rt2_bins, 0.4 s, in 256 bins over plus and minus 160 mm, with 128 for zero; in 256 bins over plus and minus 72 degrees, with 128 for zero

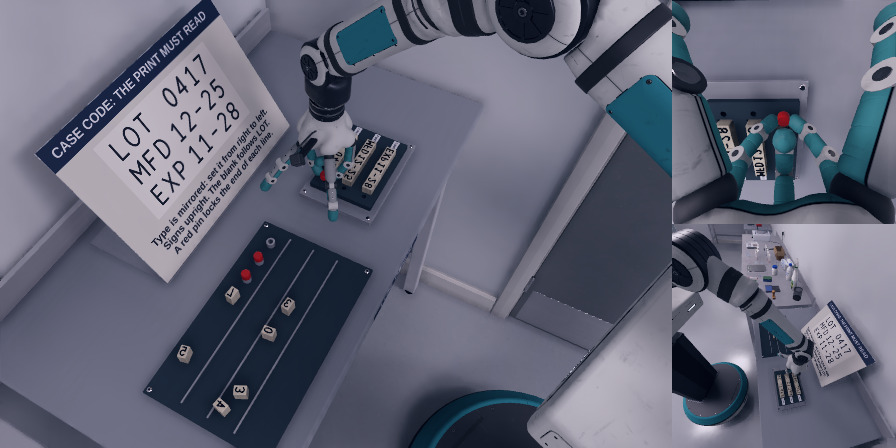R 693 38 41, -3 8 -100, 83 -55 -7, 86, tips 0 -119 127, 112 -36 129, 9 9 148, 13 -17 94, -12 -6 148. Base. Camera 194 454 849, 41 -37 -83, -66 -75 0

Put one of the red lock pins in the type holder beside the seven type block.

0 128 128 126 128 128 128 141 128 128 128 128 128 128 128 128 128 128 128 128 128 128 128 128 128 128
